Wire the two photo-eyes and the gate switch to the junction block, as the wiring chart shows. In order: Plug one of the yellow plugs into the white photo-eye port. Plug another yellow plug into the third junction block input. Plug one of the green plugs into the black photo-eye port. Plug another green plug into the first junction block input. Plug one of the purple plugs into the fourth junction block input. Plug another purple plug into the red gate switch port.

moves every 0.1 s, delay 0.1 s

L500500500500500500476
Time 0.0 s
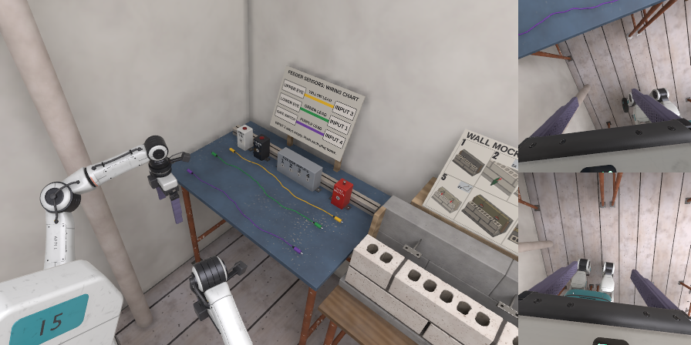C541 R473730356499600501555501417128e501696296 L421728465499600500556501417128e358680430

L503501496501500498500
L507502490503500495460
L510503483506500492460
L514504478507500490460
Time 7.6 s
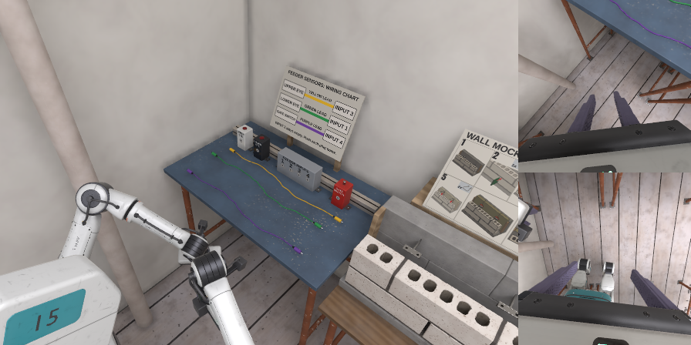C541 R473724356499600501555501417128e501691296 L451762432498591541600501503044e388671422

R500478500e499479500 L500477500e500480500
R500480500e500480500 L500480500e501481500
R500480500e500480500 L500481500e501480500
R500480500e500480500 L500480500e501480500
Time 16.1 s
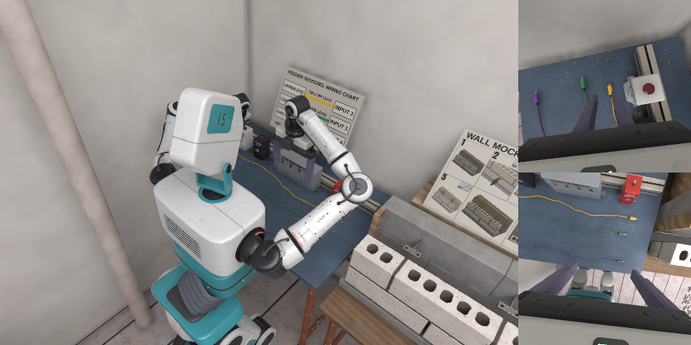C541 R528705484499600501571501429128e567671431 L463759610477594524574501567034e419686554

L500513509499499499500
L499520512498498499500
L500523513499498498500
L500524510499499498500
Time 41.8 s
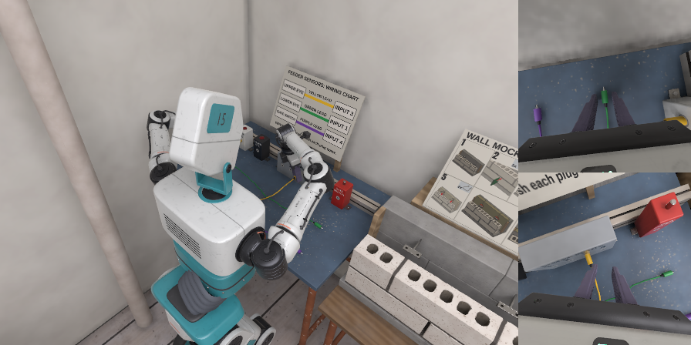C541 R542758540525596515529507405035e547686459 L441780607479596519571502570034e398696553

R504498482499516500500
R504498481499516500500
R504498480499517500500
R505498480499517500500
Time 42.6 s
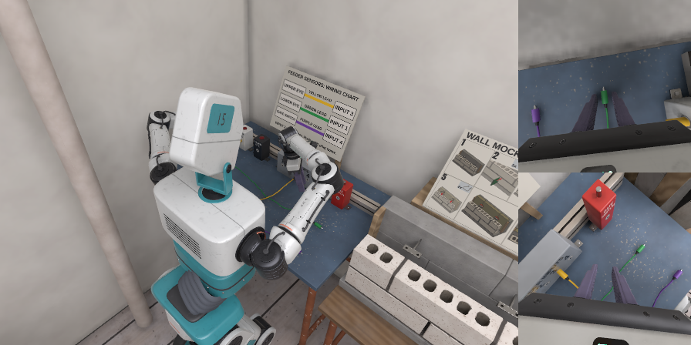C541 R546757521528596498477505403035e552682454 L441781607479596519571501570034e398696553

R507500476498517500500
R508500476498516500500
R508499475499516500500
R508499474499516500500
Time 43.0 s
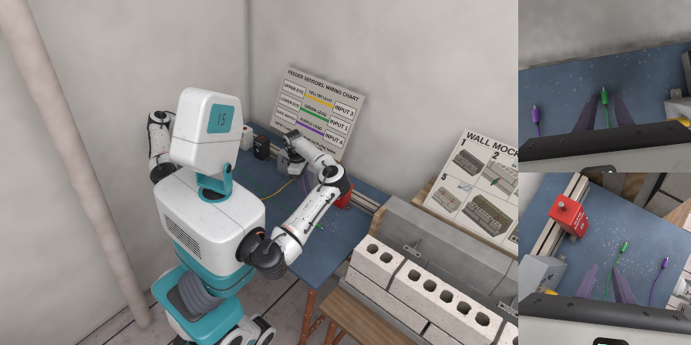C541 R549757511527596489453503412035e557681450 L441781607479596519571501570034e398696553

R508499474499516501500
R508500475499515501500
R508500477499514500500
R506500482499511500500
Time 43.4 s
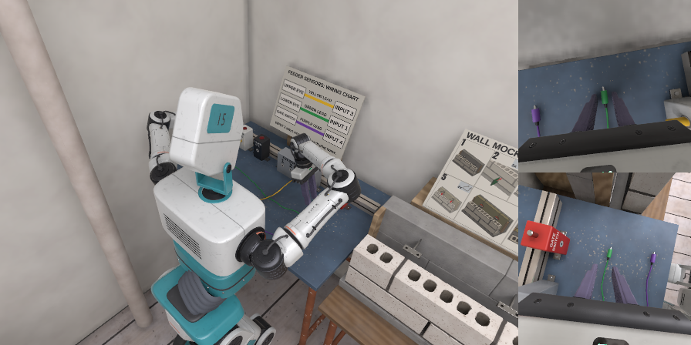C541 R552756500523596483434503425035e563679443 L441781607479596519571501570034e398696553

R505500487499507500500
R503500493499503500500
hold
hold
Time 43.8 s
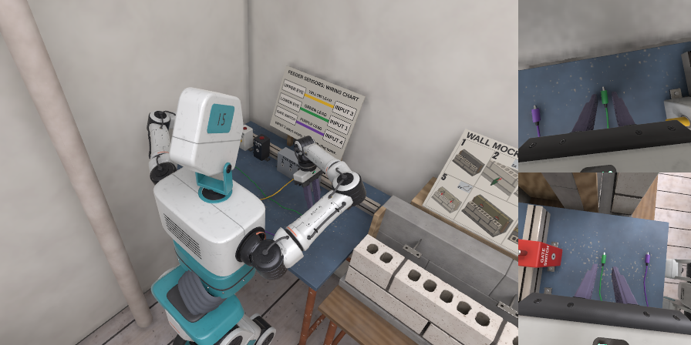C541 R554756495521596480427502432035e565679439 L441781607479596519571501570034e398696553

hold
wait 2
L500500500501501500466
hold
L499500501
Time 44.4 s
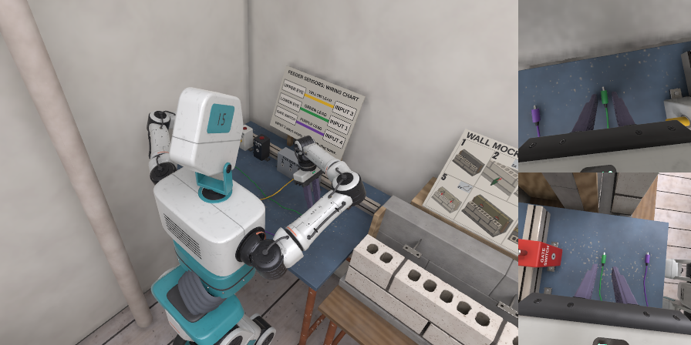C541 R554756495521596480427502431035e565679440 L441781607480596520572501569034e398696553

hold
L500501500
hold
hold
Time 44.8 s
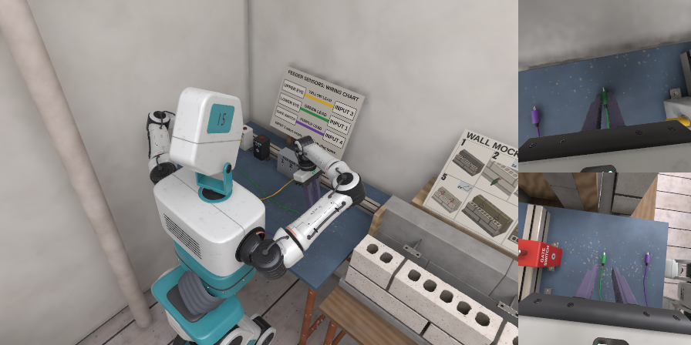C541 R554756495521596480427502431035e565679440 L441781608480596520572501569013e398696552

hold
L499493497500503500500
L498485494499506500500
L498479491499509500500
L499479489500512500500
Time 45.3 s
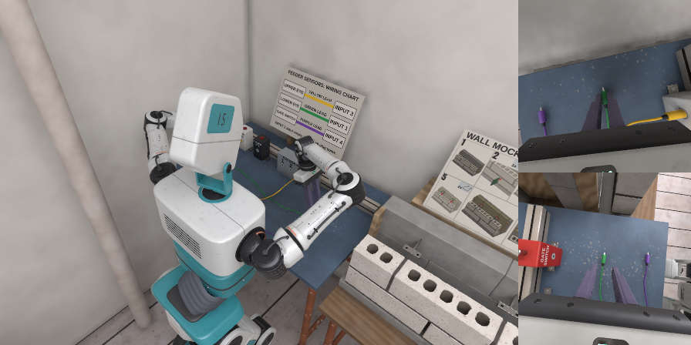C541 R554756495521596480427502431035e565679440 L440777606481596521576501565013e395696552

L501481488500514500500
L503484488499515500500
L506486487499515500500
L507487485500515500500
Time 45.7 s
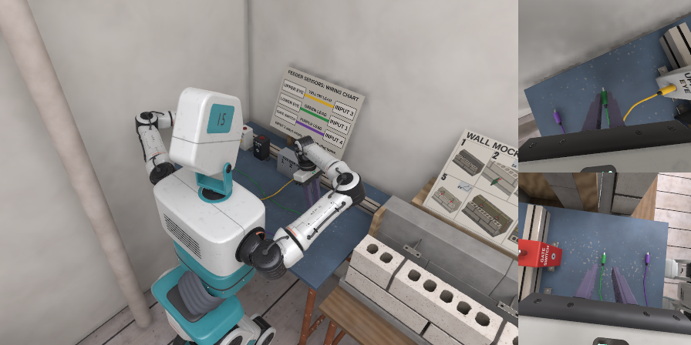C541 R554756495521596480427502431035e565679440 L441769601486596524588501547013e388695549

L507488484500516500500
L508489483500516500500
L509491483499515500500
L510493484499515500500
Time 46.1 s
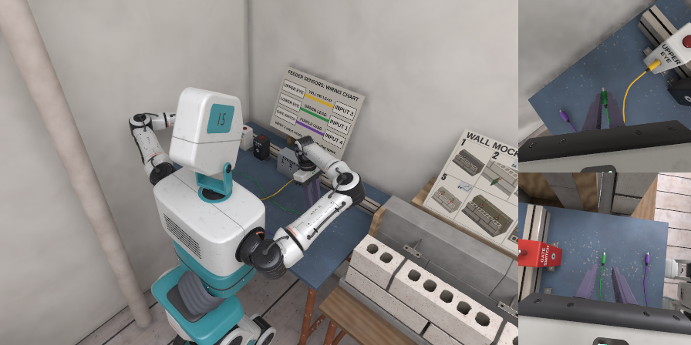C541 R554756495521596480427502431035e565679440 L444764595492596527596500527013e382696546

L510495485500515500500
L511497485500516500500
L513499486499516500500
L515500487499515500500
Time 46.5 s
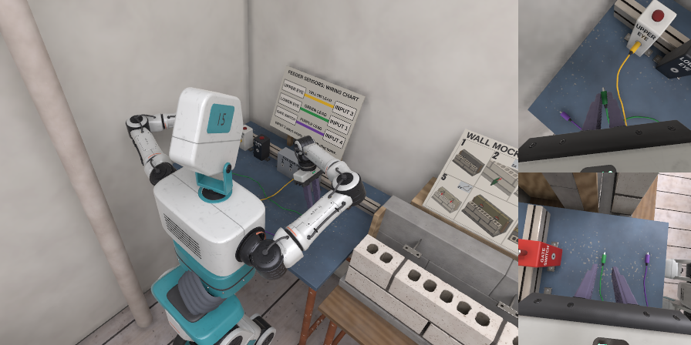C541 R554756495521596480427502431035e565679440 L448762589498596529600501503013e380696545

L520501489500515500500
L523501491500516500500
L525501493500516500500e512492505
Re498497500 L527502495500515499500
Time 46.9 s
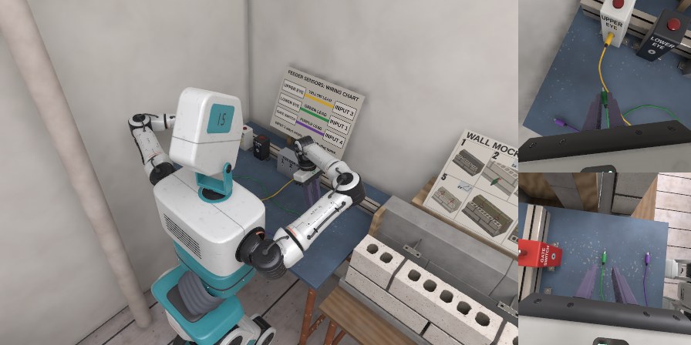C541 R554756495521596480427502431035e565679440 L458762584505596527597501477013e382696546

L527501497500515499500
L526502499500516499500
L525502503500516499500
L523503507500515500500
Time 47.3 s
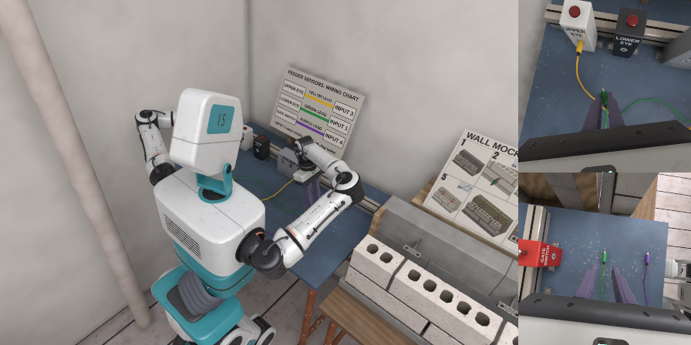C541 R554756495521596480427502431035e565678440 L470763584512596525589501454013e388693548

L521504510500513500500
L521506513500510499500
L522508515500509499500
L522510516501509500500
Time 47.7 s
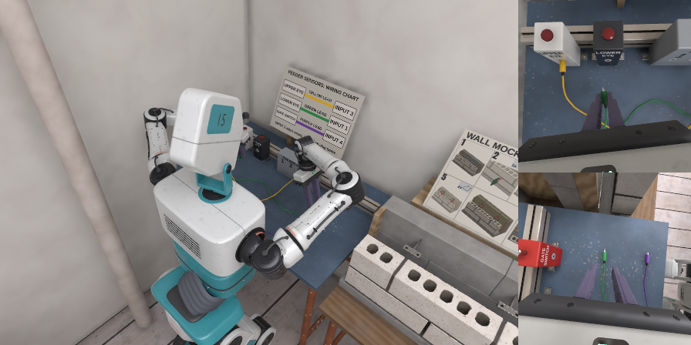C541 R554756495521596480427502431035e565678440 L479765589517596522579500439013e396692551

L521509515501508500500
L519506514501507499500
L514503511
L509502508e511497502
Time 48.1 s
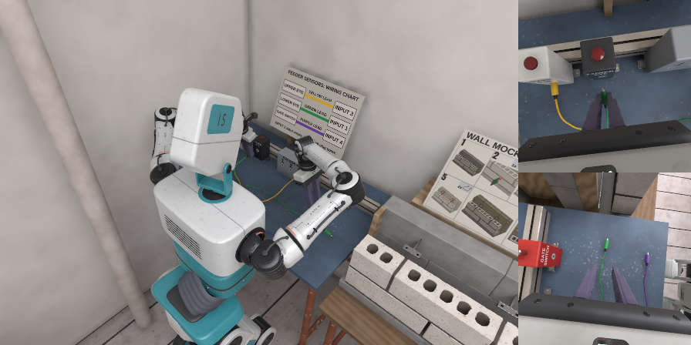C541 R554756495521596480427502431035e565678440 L488769595520596520571500430013e405693554

L504501505
L501500502500500500500
hold
hold
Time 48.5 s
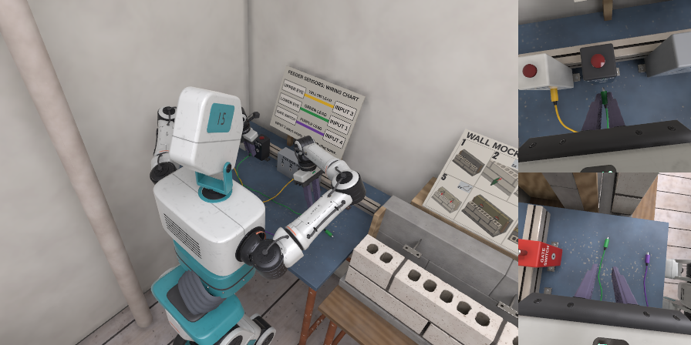C541 R554756495521596480427502431035e565678440 L490769597520596521571500430013e408692554

L501500501
L503500503
L504500503501501501500
L503500503
L503500503
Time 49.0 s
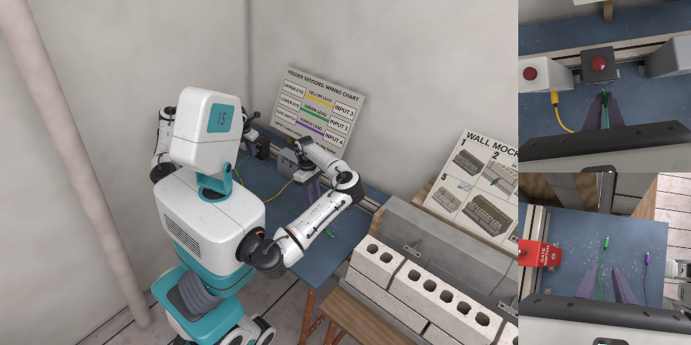C541 R554756495521596480427502431035e565678440 L491769598519596521571501429013e410692555

L503500504
L503500504
L503500503
L504500503
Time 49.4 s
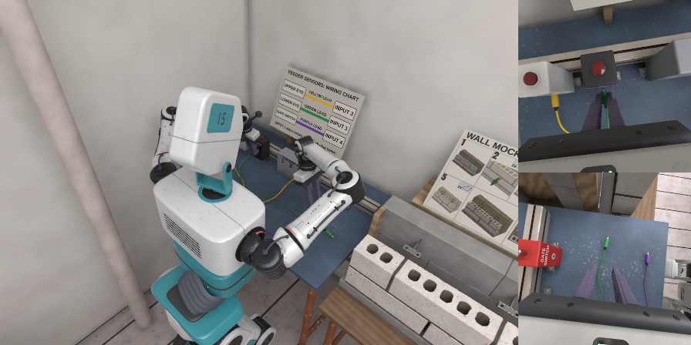C541 R554756495521596480427502431035e565678440 L492769599519596521571501429013e412692555

L504500504
L505500504
L506500505
L506500506
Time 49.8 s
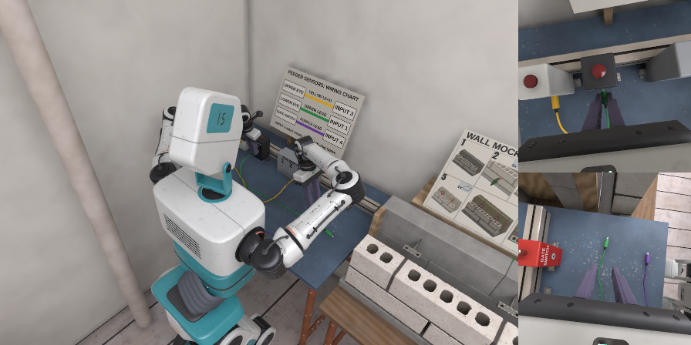C541 R554756495521596480427502431035e565678440 L493769600518596521571502429013e413693555

L507500507
hold
hold
L504500503
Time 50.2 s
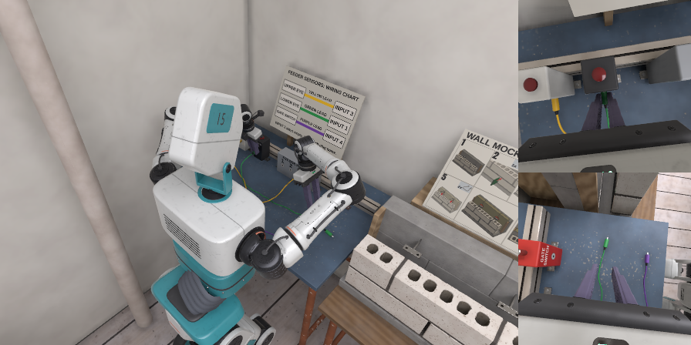C541 R554756495521596480427502431035e565678440 L494769601518596520571502429013e415693555

L502500502
L501500500
L500500499
L499500498
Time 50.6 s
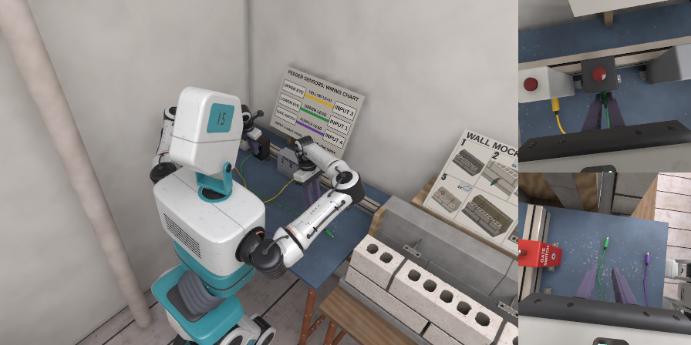C541 R554756495521596480427502431035e565678440 L494769601519596521571502429013e414693555

L498500497
hold
hold
L498499497499500500521
hold
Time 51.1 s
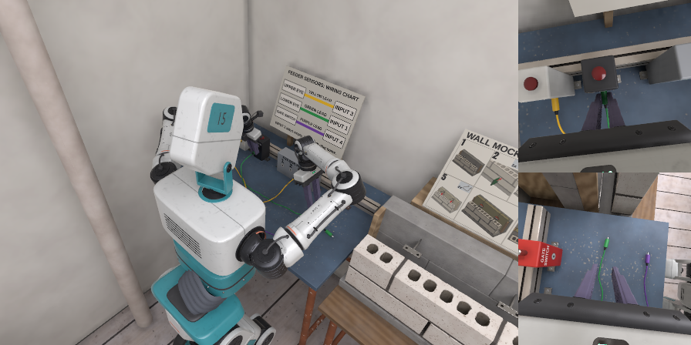C541 R554756495521596480427502431035e565678440 L494769601520596522571502429013e413693555

hold
hold
hold
L499499499
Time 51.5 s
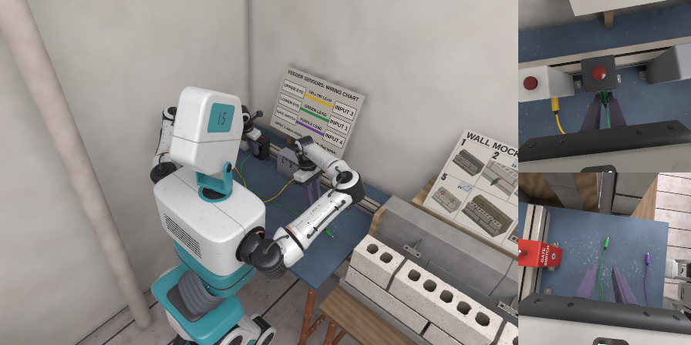C541 R554756495521596480427502431035e565678440 L493769601520596522571501429028e413693555

hold
L500501500
hold
hold
R506502495500501500500 L499489498
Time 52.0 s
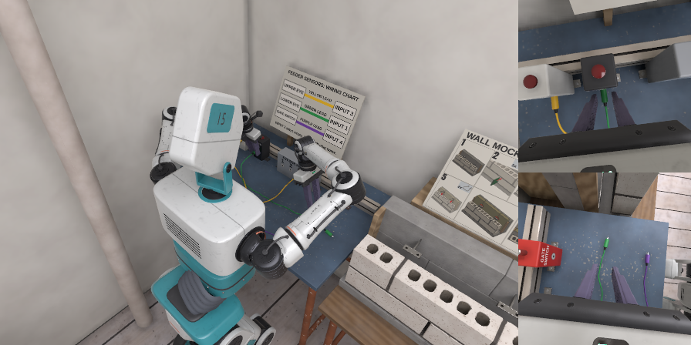C541 R554756495521596480427502431035e565678440 L493769600520596521571501429034e413693555

R512505488500502500500 L498478497
R516509483500503500500 L495476496500497500500
R518511482500503500500 L493482496500494501500
R518513483500503500500 L491489496500489500500e495491497
